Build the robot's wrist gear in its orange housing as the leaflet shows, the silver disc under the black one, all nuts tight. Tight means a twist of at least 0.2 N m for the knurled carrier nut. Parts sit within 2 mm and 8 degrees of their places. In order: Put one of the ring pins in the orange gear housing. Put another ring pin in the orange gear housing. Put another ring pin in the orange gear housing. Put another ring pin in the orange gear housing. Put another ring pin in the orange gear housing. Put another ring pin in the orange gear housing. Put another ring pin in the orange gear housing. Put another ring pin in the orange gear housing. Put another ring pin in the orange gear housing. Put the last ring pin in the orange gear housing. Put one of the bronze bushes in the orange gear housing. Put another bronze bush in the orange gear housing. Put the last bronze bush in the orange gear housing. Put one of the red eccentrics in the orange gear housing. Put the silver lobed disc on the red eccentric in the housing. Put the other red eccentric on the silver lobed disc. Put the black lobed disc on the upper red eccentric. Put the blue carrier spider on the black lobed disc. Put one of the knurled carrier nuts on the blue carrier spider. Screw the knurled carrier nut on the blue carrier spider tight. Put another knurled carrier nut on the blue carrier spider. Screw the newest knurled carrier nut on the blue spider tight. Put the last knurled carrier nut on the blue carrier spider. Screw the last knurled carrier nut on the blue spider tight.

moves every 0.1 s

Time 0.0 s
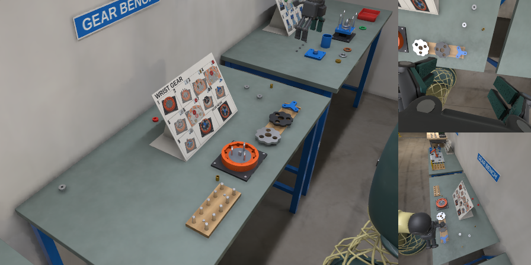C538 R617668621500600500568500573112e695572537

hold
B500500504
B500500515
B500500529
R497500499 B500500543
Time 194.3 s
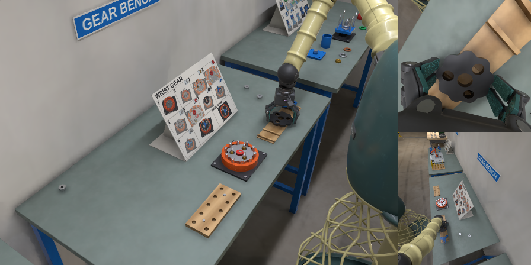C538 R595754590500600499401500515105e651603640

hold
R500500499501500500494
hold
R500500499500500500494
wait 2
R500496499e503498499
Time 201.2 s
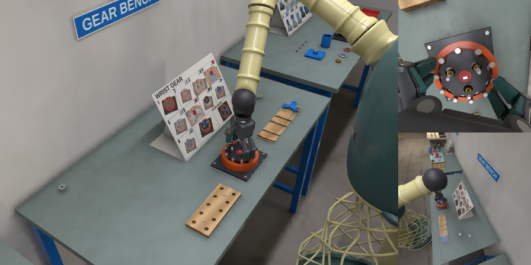C538 R542743525500600500456500590112e574595597

R500500500
hold
hold
hold
R501494500
R501487501
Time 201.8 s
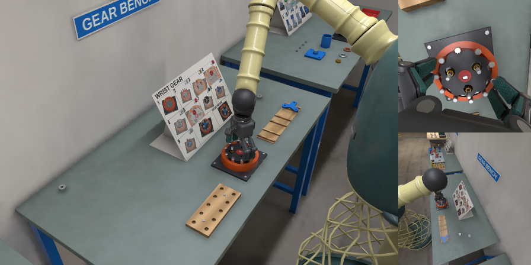C538 R542743525500600500456500590112e575594597

R503476503
R507471507e525483513
R515479518
R523492529500500499496
R526500534e533500529
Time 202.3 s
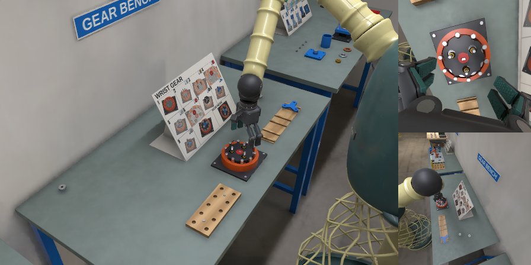C538 R548732533500600500456500590112e588587605

R527502533500500500494
R526502532e535502527
R526502532
R527503533e537504525
R526502533501500499496
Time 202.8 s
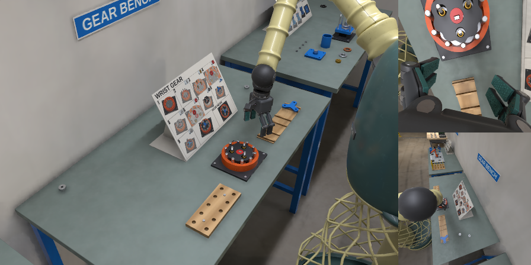C538 R563734551499600500456500590106e609589620

R526502533e542505523
R526502533
R527502533
R527502533501500500496e547505518
R526501533
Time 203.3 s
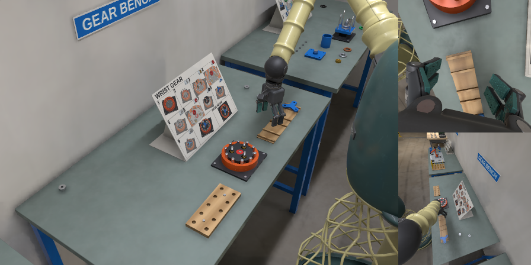C538 R577735569500600499456500590098e635592632

R525501534e547503511
R525501533
R526502532501500499496
R526502532e521475489
R527501533e503459477
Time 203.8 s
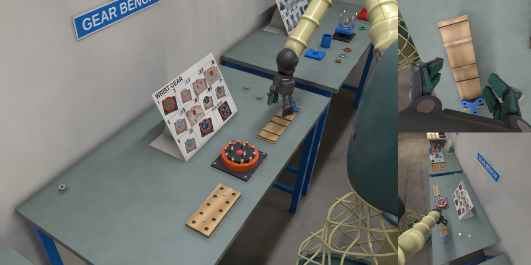C538 R592736587499600499456501590094e657589634

R526500534e490453470
R525500534501500499496e483457469
R526501534e479463470
R526502534e476470473
R524506532e473481480
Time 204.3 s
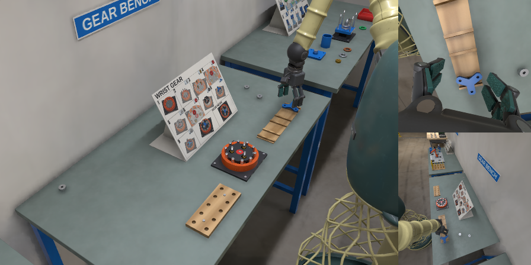C538 R606737605500600499456501590090e649568619

R521510529e480494492
R514517518
R506521507501501500503e487517511
R502518501501501500503
R500511500500500500497
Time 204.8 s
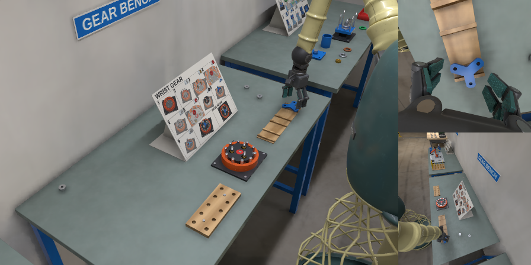C538 R613746614500600500456500590093e642572621

hold
hold
hold
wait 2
R500500499
hold
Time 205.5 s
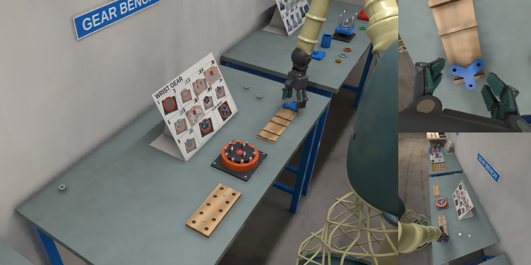C538 R613747614500600500456500590088e642573622

hold
hold
R499502499501500500496
R499505499
R500507500500500500500
R500507500
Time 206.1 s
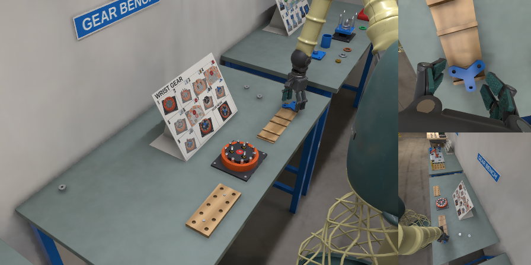C538 R612749614500600500456500590084e643576624

R500506499
R500505499
R500503500
R500502500
hold
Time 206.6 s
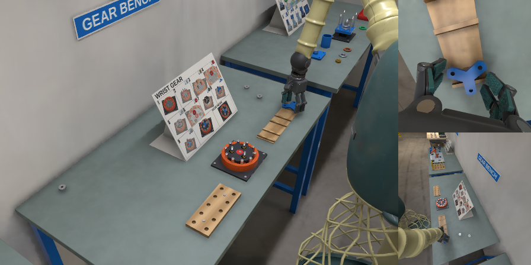C538 R612752614500600500456500590084e644579626

hold
hold
R500500499500500500494
hold
hold
hold
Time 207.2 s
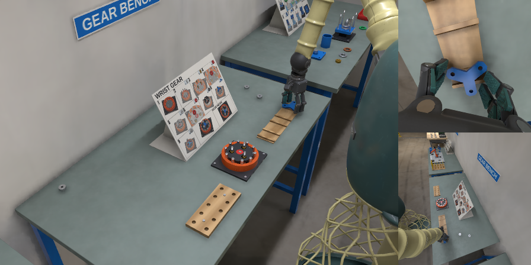C538 R612752614500600500456500590078e644579627

R500499499500500500496
hold
hold
hold
R500500500500500500496
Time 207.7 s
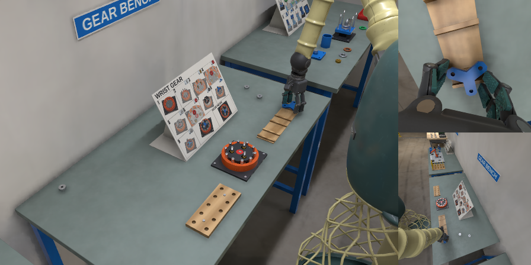C538 R612752614500600500456500590072e644579627

hold
hold
hold
R500499499500500500493
hold
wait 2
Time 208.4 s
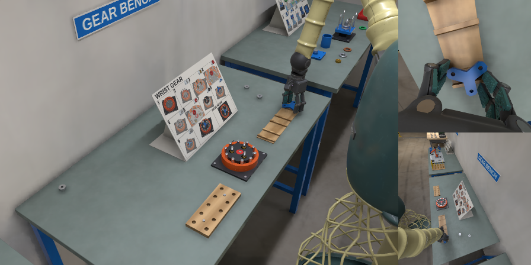C538 R612752614500600500456500590072e644579626

R500500500
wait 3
R500494499
R500487499
R500475499e487471476
R499466497
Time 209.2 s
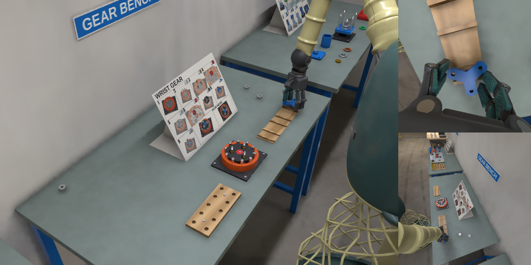C538 R612747614500600500456500590072e641572621

R493466489
R486474480
R481485474
R477495470e472494484
R475498468e470497486
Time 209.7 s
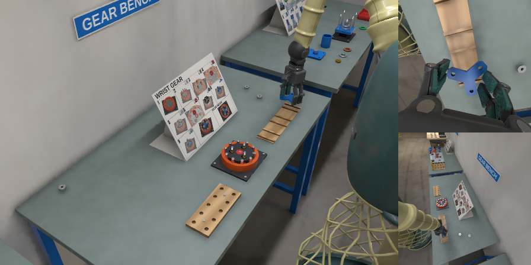C538 R604735603500600500456500590072e632560608

R475497467
R476496467e476498487
R476497467
R476497468e480500489
R476496468
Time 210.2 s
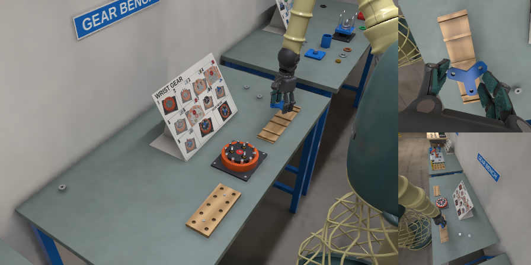C538 R591733586501600501456500590072e617559600

R476496468e480500488
R476497467
R475497468e480501486
R474497468
R475496468e481501485
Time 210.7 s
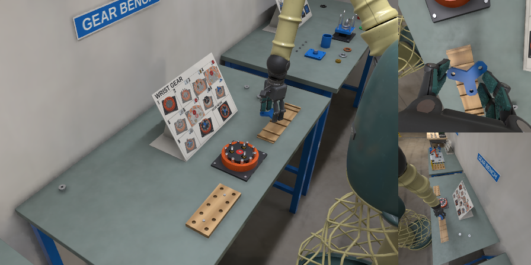C538 R577732568501600500456500590072e605559591

R476496468
R475497468e481502485
R475497467
R475497467e482503485
R476496467
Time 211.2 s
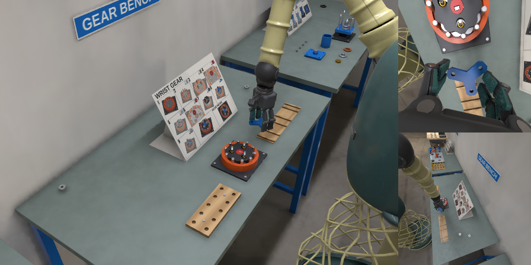C538 R564730551501600501456500590072e593560581

R476496467e483504486
R475496467
R475497468e484506487
R475498468
R475499468e483508485
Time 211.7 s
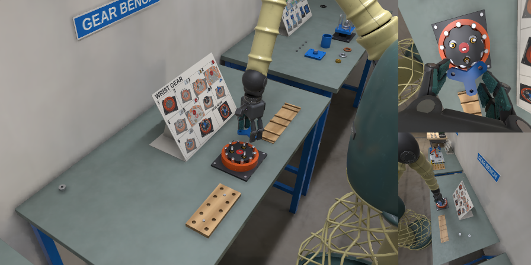C538 R550728533500600500456500590072e584562573

R478503470
R485512481
R494519492e480512485
R499517498
R501511500
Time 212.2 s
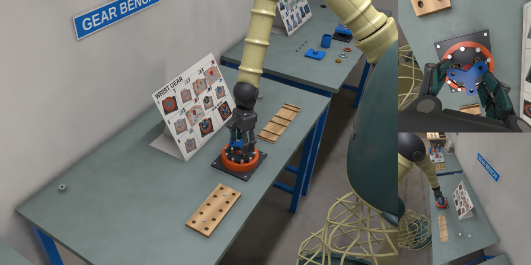C538 R543735524500600500456500590072e573568564

hold
R500500500
hold
R500500500
hold
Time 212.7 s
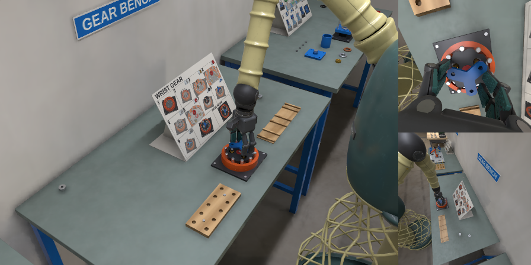C538 R543736524500600500456500590072e572568563

R500500499
R500501499
R500501500
R500501500
R500501500
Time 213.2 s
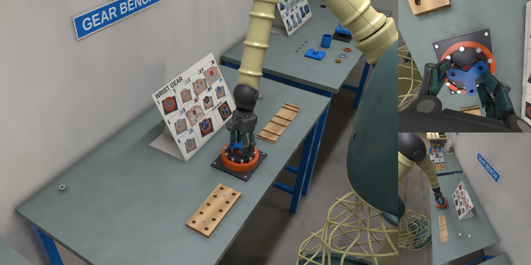C538 R543737524500600500456500590072e572569563

R500502500
R500502500
hold
R500501499
R500502499
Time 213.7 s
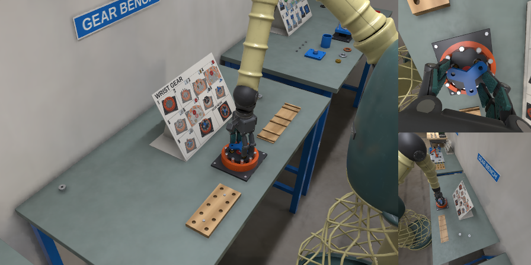C538 R543738524500600500456500590072e571569562

R500503500
R500503500
R501502500
R501502500
R500503500
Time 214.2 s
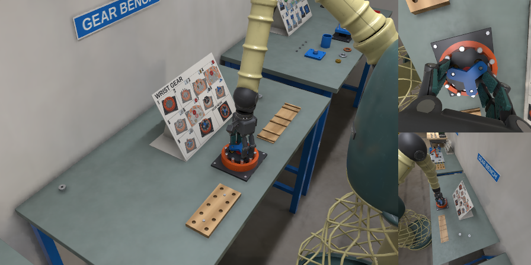C538 R543739524500600500456500590072e570570560

R500503500
R500503500
R500502500
R500499500
hold
hold
